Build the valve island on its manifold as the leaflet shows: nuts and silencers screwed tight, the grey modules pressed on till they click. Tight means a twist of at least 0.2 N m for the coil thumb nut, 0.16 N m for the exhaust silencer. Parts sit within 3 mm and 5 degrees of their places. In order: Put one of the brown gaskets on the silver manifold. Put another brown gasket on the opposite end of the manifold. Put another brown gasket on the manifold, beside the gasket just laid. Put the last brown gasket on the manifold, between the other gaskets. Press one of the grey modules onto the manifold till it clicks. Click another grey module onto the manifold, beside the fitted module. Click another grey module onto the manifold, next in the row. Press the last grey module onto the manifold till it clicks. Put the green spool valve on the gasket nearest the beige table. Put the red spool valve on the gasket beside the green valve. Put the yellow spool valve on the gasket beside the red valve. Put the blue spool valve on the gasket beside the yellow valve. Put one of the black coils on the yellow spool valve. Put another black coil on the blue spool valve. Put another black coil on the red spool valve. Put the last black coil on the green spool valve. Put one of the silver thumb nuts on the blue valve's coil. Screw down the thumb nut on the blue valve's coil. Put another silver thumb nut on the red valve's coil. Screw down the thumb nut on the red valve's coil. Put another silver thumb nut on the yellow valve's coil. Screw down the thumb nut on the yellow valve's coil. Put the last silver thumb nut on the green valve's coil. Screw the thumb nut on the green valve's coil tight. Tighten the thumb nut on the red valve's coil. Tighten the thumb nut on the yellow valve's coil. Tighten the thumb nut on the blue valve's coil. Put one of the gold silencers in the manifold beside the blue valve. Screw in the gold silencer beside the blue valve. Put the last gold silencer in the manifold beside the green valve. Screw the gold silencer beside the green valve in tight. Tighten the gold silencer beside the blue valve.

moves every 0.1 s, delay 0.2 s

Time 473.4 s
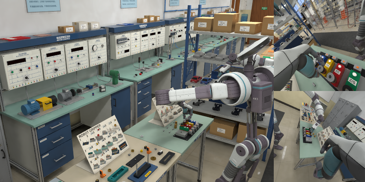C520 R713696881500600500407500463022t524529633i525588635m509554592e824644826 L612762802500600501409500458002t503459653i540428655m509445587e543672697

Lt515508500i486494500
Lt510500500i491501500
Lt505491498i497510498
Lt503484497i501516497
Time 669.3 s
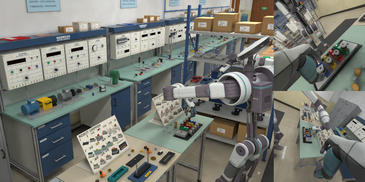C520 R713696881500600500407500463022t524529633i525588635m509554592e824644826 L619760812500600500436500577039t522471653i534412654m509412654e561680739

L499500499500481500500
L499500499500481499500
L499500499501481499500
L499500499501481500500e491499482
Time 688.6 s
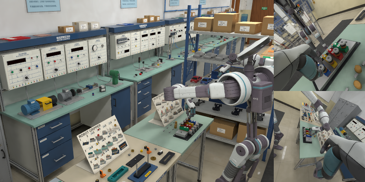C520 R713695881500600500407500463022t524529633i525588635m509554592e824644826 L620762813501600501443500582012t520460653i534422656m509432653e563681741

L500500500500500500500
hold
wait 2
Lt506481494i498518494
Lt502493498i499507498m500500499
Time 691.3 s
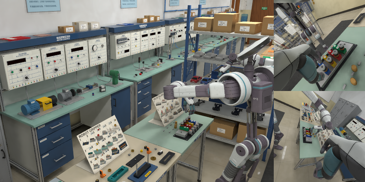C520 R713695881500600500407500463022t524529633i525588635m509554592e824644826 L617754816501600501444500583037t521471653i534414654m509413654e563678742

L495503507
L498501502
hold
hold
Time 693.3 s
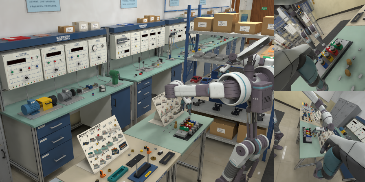C520 R713695881500600500407500463022t524529633i525588635m509554592e824644826 L613755823501600501444500583070t521504653i521382656m508446593e566677747

L466512491500484500500t500491500i500505498
L461526490500480500500t500490500i500502498
L463533490500482501500t500489500e489512477
L469531492500486501500t500489500i500503499e493510483
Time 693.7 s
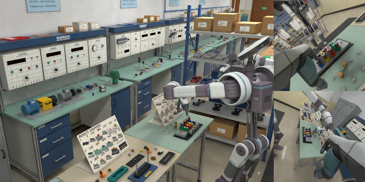C520 R713695881500600500407500463022t524529633i525588635m509554592e824644826 L601760820500600500428500569057t521495653i522389656m508446593e561680738

L478524495500491500500t500489500i500507500e496508489
L486520496500495500500t500490500i500510500
L493511498t500491500i500510500
Lt500492500i500510500
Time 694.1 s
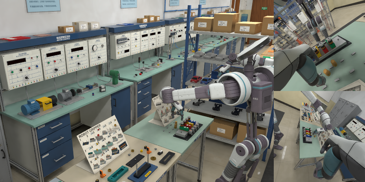C520 R713695881500600500407500463022t524529633i525588635m509554592e824644826 L591770818500600499419501558043t521483653i522393655m508446593e559683733

L499499500t500499500i500510500
Lt500499500i500505500
Lt500498500i500505500
Lt500497500i500504500
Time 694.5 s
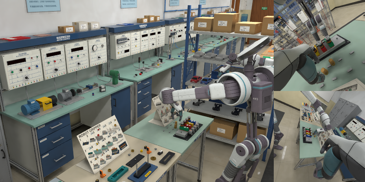C520 R713695881500600500407500463022t524529633i525588635m509554592e824644826 L590772817500600500418500558030t521476653i522407655m508446593e559684733

Lt501494499i501509499m500500498
Lt501500500i500502500m500500499
Lt500501500
Lt500501500m500500501
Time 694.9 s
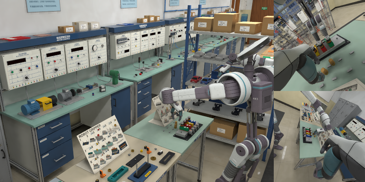C520 R713695881500600500407500463022t524529633i525588635m509554592e824644826 L590772817500600500418500558022t522472653i522413654m509446592e559684733

L500501500
L501505500
L501510499500499500500
L501515499
L500517499
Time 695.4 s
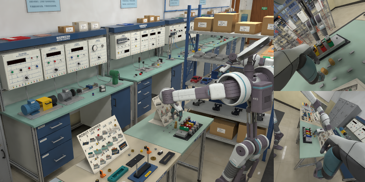C520 R713695881500600500407500463022t524529633i525588635m509554592e824644826 L591774817500600500418500557024t522473653i522411655m509446593e560685733

L500516500
L500514500
L500512500
L500510499
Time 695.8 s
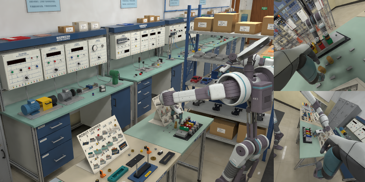C520 R713695881500600500407500463022t524529633i525588635m509554592e824644826 L590780817500600500418500557024t522473653i522411655m509446593e561688733

L500505500
hold
hold
Lt500498500i501504500
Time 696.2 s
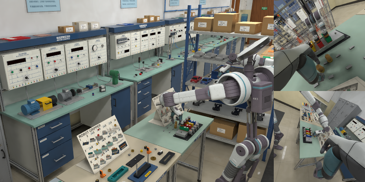C520 R713695881500600500407500463022t524529633i525588635m509554592e824644826 L590783817500600500418500557024t522473653i522411655m509446593e562690734

Lt500496500i501506500
Li501506500
Lt499496500i500506500
Li500506500
Lt500497500i501506500
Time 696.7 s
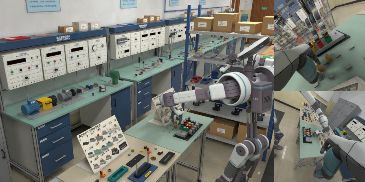C520 R713695881500600500407500463022t524529633i525588635m509554592e824644826 L590783817500600500418500557018t522470653i523416655m509446593e562690734

Lt500497500i501506500
Lt500496500i501506500
Lt500496500i500506500
Lt500499500i500503499
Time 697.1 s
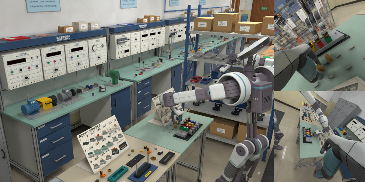C520 R713695881500600500407500463022t524529633i525588635m509554592e824644826 L590783817500600500418500557011t521466653i524423655m509446593e562690734

Lt501494498i501507497m500500498
Lt501488497i502512496m500501496
Lt501486496i502513495
Lt501486497i502514496m500500496
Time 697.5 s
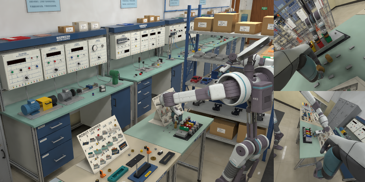C520 R713695881500600500407500463022t524529633i525588635m509554592e824644826 L590783817500600500418500557009t521466653i524426655m509446593e562690734

Lm500500496
Lm500500496
Lm500500496
L500494500e498494500
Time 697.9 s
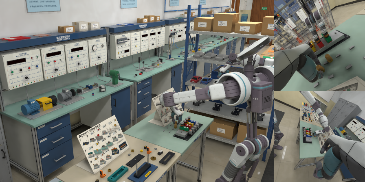C520 R713695881500600500407500463022t524529633i525588635m509554592e824644826 L590783817500600500418500557008t521464653i524427655m509446587e562690734

L500482500m500500496e494488498
L502466501e491483495
L506454502500499499500m500500497e490480494
L516450506500496499500m500499498e492479497
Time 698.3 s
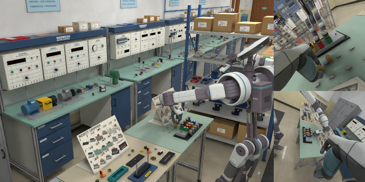C520 R713695881500600500407500463022t524529633i525588635m509554592e824644826 L590778817499600500418499557008t521464653i524427655m509446582e560686733

L534457512500492500500e497485504
L551473516499488500500e503494510
L560487519499486499500e508502513
L561494515500484499500e507506509
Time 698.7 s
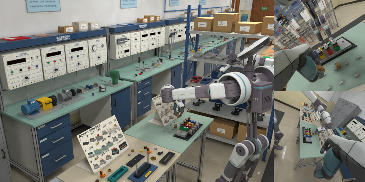C520 R713695881500600500407500463022t524529633i525588635m509554592e824644826 L600760820499600501414499550008t521464653i524427655m509445580e558680734

L559499502501482499500e502508498
L550507492501481499500e497510489
L535516489501482499500e496512485
L521523490501485498500e497514486
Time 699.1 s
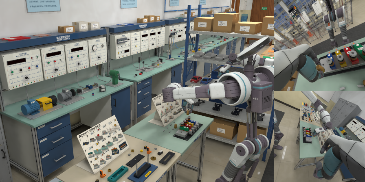C520 R714696882500600500407500463022t524529633i525588635m509554592e824644826 L622758824499600499405499532008t521464653i524427655m509445580e560681736

L510524495501490498500
L503517499501494499500
L500510500
hold
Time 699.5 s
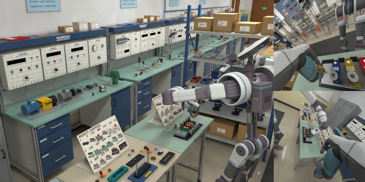C520 R713695881500600500407500463022t524529633i525588635m509554592e824644826 L633765821500600500401500511008t521464653i524427655m509445580e559686731

Lt503486497m500499499
hold
L500500500
hold
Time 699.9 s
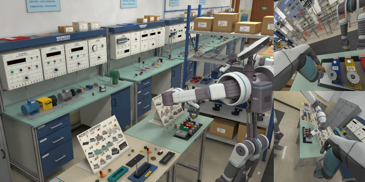C520 R713695881500600500407500463022t524529633i525588635m509554592e824644826 L633767821500600501400500509008t521464653i524427655m509444579e559687730

hold
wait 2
L500501500500499499500
L501502501
L501504501500500499500
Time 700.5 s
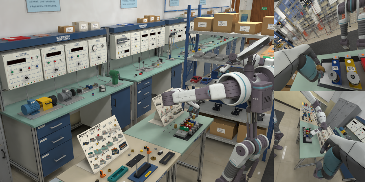C520 R713695881500600500407500463022t524529633i525588635m509554592e824644826 L633768821500600501400500509008t521464653i524427655m509444579e559687730

L501504501
L500505501
L500505500
L500505500
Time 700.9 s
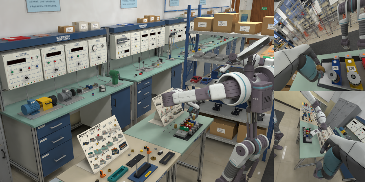C520 R713695881500600500407500463022t524529633i525588635m509554592e824644826 L634769821501600500400501508008t521464653i524427655m509444579e560689730

L501505500
L501504500
L500503500
L500502500
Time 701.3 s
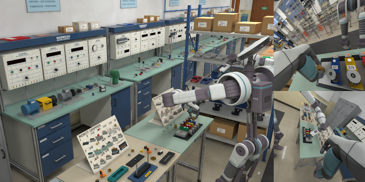C520 R713695881500600500407500463022t524529633i525588635m509554592e824644826 L634771821501600501400501508008t521464653i524427655m509444579e560690730

L500502500
L500503500
L500503500
L500502500
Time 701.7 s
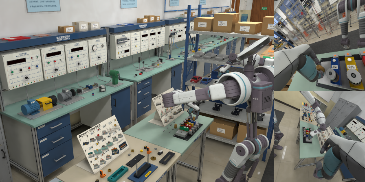C520 R713695881500600500407500463022t524529633i525588635m509554592e824644826 L634772821501600501400501509008t521464653i524427655m509444579e561690731

L500500500
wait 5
Lt502487497i502512496
Lt501494499i501505499
Lt500501500i500499500
hold
Lt500501500
Li500499500
Lt500502500i499498500
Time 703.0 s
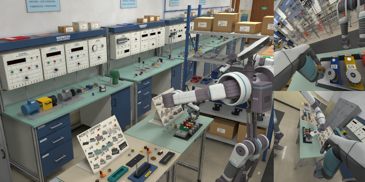C520 R713695881500600500407500463022t524529633i525588635m509554592e824644826 L634773821501600501400501509012t521466653i524425655m509444579e561691730

Lt500505500i499493500m500500502
Lt500505500i499492500m500499505
Lt500502500m500500506
Lt500499500i500498500m500502509
Lt500497500m500501505
Lt500497500m500500503
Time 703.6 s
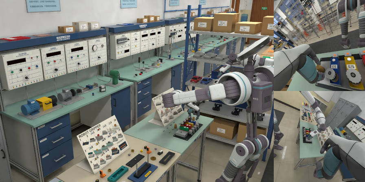C520 R713695881500600500407500463022t524529633i525588635m509554592e824644826 L634773821501600501400501509020t521471653i523417655m509444583e561691730

L499500500m500500503
L498500500500500501500m500500503
L498500499
Lm500500502
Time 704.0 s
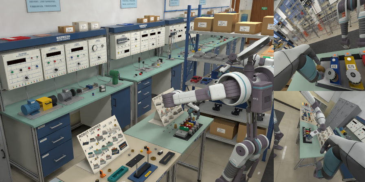C520 R713695881500600500407500463022t524529633i525588635m509554592e824644826 L633773821501600501400501509016t521468653i523416655m509445590e561691730

hold
hold
Lt500497500i500504500
Lt500494500i501507500
Li501507500
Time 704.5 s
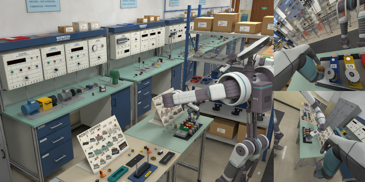C520 R713695881500600500407500463022t524529633i525588635m509554592e824644826 L633773821500600501400500508016t521467653i523417655m509445592e560690730

Lt500495500i501507500
Lt500498499i500503499
Lt501494498i501507498m500500499
Lt501489497i502512496m500501496
Lt501486496i502514495
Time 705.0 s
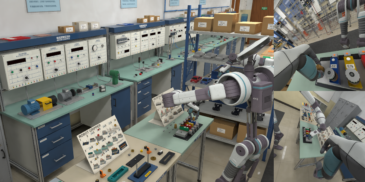C520 R713695881500600500407500463022t524529633i525588635m509554592e824644826 L633773821500600501400500508009t522463654i524423656m509445592e560690730

Li502513496m500500496
Li502513496m500500496
Lm500500496
Lm500500496
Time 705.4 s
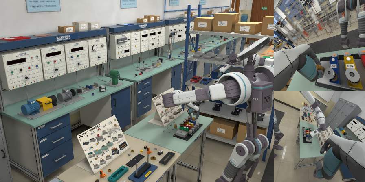C520 R713695881500600500407500463022t524529633i525588635m509554592e824644826 L633773821500600501400500508007t522462653i524424655m509446588e560691730

hold
Lm500500496
hold
Lm500499497
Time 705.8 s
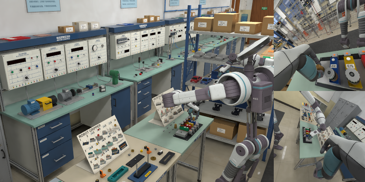C520 R713695881500600500407500463022t524529633i525588635m509554592e824644826 L633773821500600501400500508007t522462653i524424655m509446583e560691730

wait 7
Lt501490497i501510497m500500501
Lt500502500i500498500m500500502
Lt500505500i501495500m500500503
Li500496500m500500504
Lt501502500
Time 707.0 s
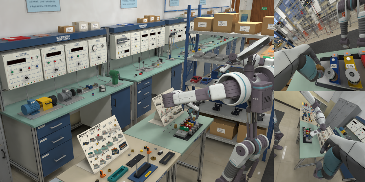C520 R713695881500600500407500463022t524529633i525588635m509554592e824644826 L633773821500600501400500508008t522463653i524423655m509445581e560691730

Li499499500m500500503
Lt502500500
Lt501496499i500504499m500500502
Lt501489498i501511498
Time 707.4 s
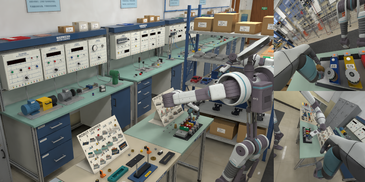C520 R713695881500600500407500463022t524529633i525588635m509554592e824644826 L633773821500600501400500508014t522466653i524419655m509445585e560690730

Lt501483497i502517497
Lt498485497i503516497m500500501
Lt497485497
Lt497485496i504515495
